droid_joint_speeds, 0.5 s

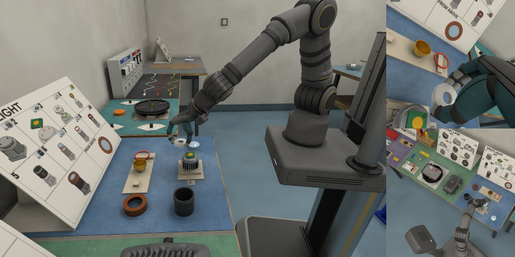R joints -40 17 -11 110 -47 35 85, 493 172 920, 3 0 -100, 95 -31 3, 35, tips 13 15 104, 18 62 105, 3 64 105. Torso joints 505. Base. Camera 377 730 1256, 12 -88 -45, -99 -13 0

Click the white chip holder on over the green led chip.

[-0.13, 0.02, 0.01, 0.07, -0.08, 0.11, 0.32, 0.75, 0.000, 0.000, 0.000, 0.000, 0.000, 0.000, 0.000, 0.000, 0.000, 0.000, 0.000, 0.000, 0.000]
